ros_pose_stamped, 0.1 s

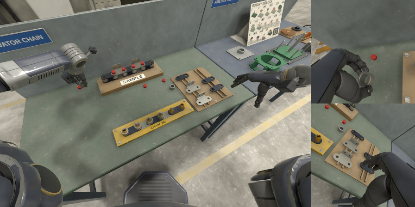R 432 -368 1042, 0 0 -100, 90 43 0, 96, tips 15 -12 123, 21 106 124, 4 106 125, -13 107 122, -28 104 102. L 574 390 962, 1 1 -100, -46 -89 -1, 26, tips 15 -25 124, 24 -66 125, 6 -65 125, -10 -42 56, -22 -41 51. Base. Head 0 54. Camera 106 0 1433, 58 0 -81, 0 -100 0
right_pose: {position: {x: 0.4319, y: -0.3679, z: 1.0422}, orientation: {x: 0.534, y: 0.846, z: 0.000, w: 0.001}}
right_gripper: {position: 0.0960}
right_thumb: {thumb_x: 0.0150, thumb_y: -0.0120, thumb_z: 0.1231}
right_index: {index_x: 0.0211, index_y: 0.1056, index_z: 0.1242}
right_middle: {middle_x: 0.0040, middle_y: 0.1063, middle_z: 0.1253}
right_ring: {ring_x: -0.0125, ring_y: 0.1067, ring_z: 0.1216}
right_little: {little_x: -0.0281, little_y: 0.1044, little_z: 0.1022}
left_pose: {position: {x: 0.5740, y: 0.3899, z: 0.9623}, orientation: {x: -0.971, y: 0.239, z: -0.003, w: 0.004}}
left_gripper: {position: 0.0258}
left_thumb: {thumb_x: 0.0153, thumb_y: -0.0250, thumb_z: 0.1240}
left_index: {index_x: 0.0242, index_y: -0.0661, index_z: 0.1252}
left_middle: {middle_x: 0.0065, middle_y: -0.0655, middle_z: 0.1249}
left_ring: {ring_x: -0.0102, ring_y: -0.0425, ring_z: 0.0561}
left_little: {little_x: -0.0219, little_y: -0.0415, little_z: 0.0511}
base: {forward: 0.0000, left: 0.0000, turn_left: 0.000}
head: {pan: 0.000, tilt: 0.948}

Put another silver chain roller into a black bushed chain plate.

right_pose: {position: {x: 0.4319, y: -0.3680, z: 1.0423}, orientation: {x: 0.534, y: 0.846, z: 0.000, w: 0.001}}
left_pose: {position: {x: 0.5615, y: 0.3384, z: 0.9615}, orientation: {x: -0.963, y: 0.268, z: -0.002, w: -0.002}}
left_gripper: {position: 0.0109}
left_thumb: {thumb_x: 0.0172, thumb_y: -0.0496, thumb_z: 0.1157}
left_index: {index_x: 0.0219, index_y: -0.0531, index_z: 0.1212}
left_middle: {middle_x: 0.0059, middle_y: -0.0532, middle_z: 0.1201}
left_ring: {ring_x: -0.0104, ring_y: -0.0426, ring_z: 0.0560}
left_little: {little_x: -0.0216, little_y: -0.0418, little_z: 0.0507}
base: {forward: 0.0000, left: 0.0001, turn_left: 0.000}
